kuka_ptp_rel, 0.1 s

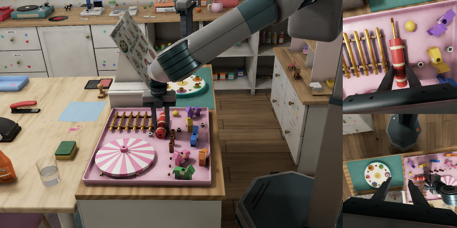R joints 87 -1 -85 91 -93 95 -102, 526 142 1092, 0 0 -100, -24 97 0, 60. L joints 56 57 -89 99 65 -65 166, 514 384 782, 0 0 -100, -88 -48 0, 37. Torso joints 826. Base. Camera -224 1376 1570, 49 -71 -50, -84 -54 -5

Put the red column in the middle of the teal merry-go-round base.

R: PTP_REL {A1 0.04, A2 0.01, A3 0.03, A4 0.05, A5 0.04, A6 0.03, A7 0.04}
L: PTP_REL {A1 1.22, A2 1.05, A3 -0.19, A4 1.98, A5 0.32, A6 -0.46, A7 0.73}
L: GRIP(27.1)
